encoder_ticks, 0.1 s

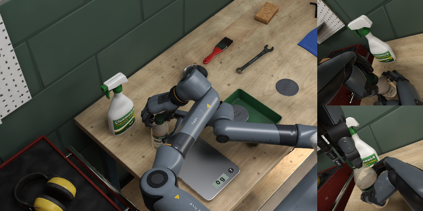R joints 18 34 -37 98 40 -22 71, 633 -42 973, 15 89 -44, 99 -16 1, 48, tips 17 16 123, 26 79 124, 6 82 124, -16 80 121. L joints 78 18 -74 79 46 -102 113, 633 -44 1060, 0 0 -100, -75 -66 0, 37, tips 17 -20 123, 26 -74 125, 6 -73 124, -15 -74 121. Torso joints 742. Camera -22 583 2279, 45 -43 -79, -71 -71 -2
2255,2433,1632,3166,2499,1803,2860,48,17,16,123,26,79,124,6,82,124,-16,80,121,2939,2252,1210,2942,2568,885,3337,37,17,-20,123,26,-74,125,6,-73,124,-15,-74,121,742

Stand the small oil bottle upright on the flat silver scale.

2255,2433,1630,3162,2501,1804,2859,33,20,56,110,24,56,119,6,68,121,-16,75,120,2940,2252,1210,2941,2568,886,3336,36,17,-22,123,26,-72,124,6,-71,124,-15,-72,121,742
